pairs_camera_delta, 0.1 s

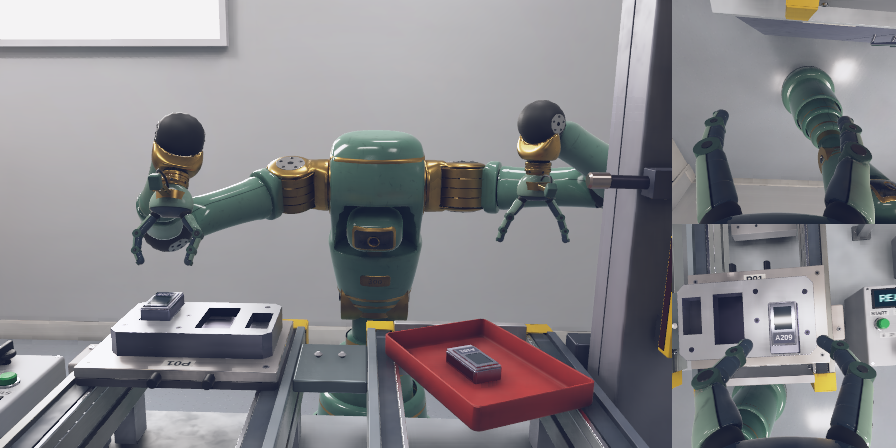R -218 44 760, -3 94 -33, -100 -1 5, 51, tips 0 -31 96, 0 31 96. L 303 20 918, 0 98 21, -100 -1 4, 83, tips 0 50 96, 0 -49 97. Camera 1215, 0 -98 -20

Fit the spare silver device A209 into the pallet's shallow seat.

R: position x=+0 y=-20 z=+8 rotation rx=+0.1 ry=+0.0 rz=+0.0 thumb thumb_x=+0 thumb_y=+0 thumb_z=+0 index index_x=+0 index_y=+0 index_z=+0 | L: position x=+0 y=+0 z=+0 rotation rx=-0.1 ry=+0.0 rz=+0.0
